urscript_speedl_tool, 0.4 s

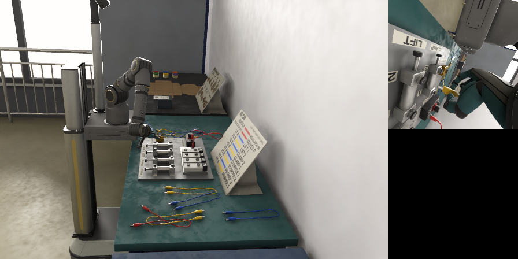R -153 724 1591, 75 52 40, -47 0 88, 2, tips 15 28 90, 18 46 92, 6 38 53. Base. Camera 832, 2 39 92, 100 -6 0

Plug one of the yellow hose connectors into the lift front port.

speedl(in_tool([0.032, -0.022, -0.004, 0.06, -0.20, 0.03]), a=5)
rq_move(255)
set_thumb([0.000, 0.000, 0.000])
set_index([0.000, 0.000, 0.000])
set_middle([0.000, 0.000, 0.000])
set_base([0.000, 0.000, 0.000])
